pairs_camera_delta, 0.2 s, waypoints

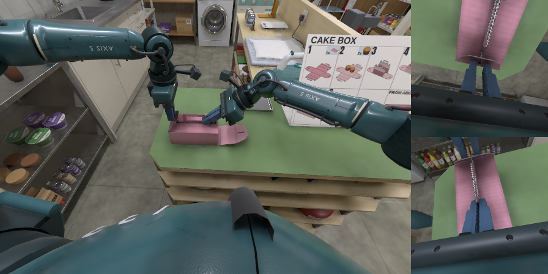R 3 -56 542, -77 40 50, 3 -76 65, 3. L -109 -71 530, 0 65 76, -3 76 -65, 12. Base. Head 12 49. Camera 1330, 0 -65 -76

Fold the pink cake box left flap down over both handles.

R: position x=+0 y=+1 z=+1 rotation rx=-0.1 ry=+0.2 rz=-0.3 grip=+1 | L: position x=+5 y=+3 z=+3 rotation rx=+0.0 ry=+0.1 rz=-0.1 | base forward=+0 left=+0 turn_left=+0.0 | head pan=+0.1 tilt=+0.0
